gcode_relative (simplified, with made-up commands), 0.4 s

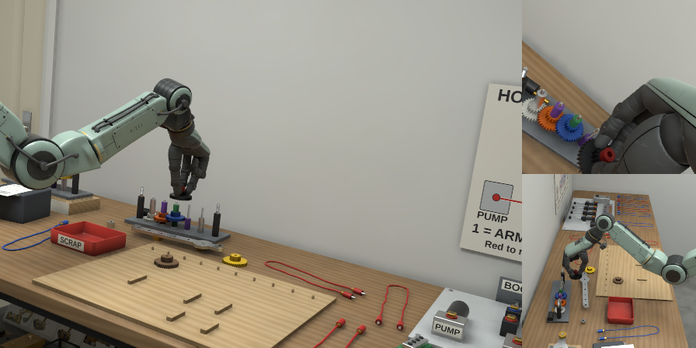R 783 -143 135, -1 0 -100, 99 13 -1, 14, tips 20 38 148, 31 71 150, 9 71 150, -13 52 68. Base. Camera -389 -1023 439, 86 48 -17, 50 -86 12

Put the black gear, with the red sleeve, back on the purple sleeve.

G91 G1 X53.0 Y13.5 Z-17.8 A0.0 B0.0 C0.0 S0.0
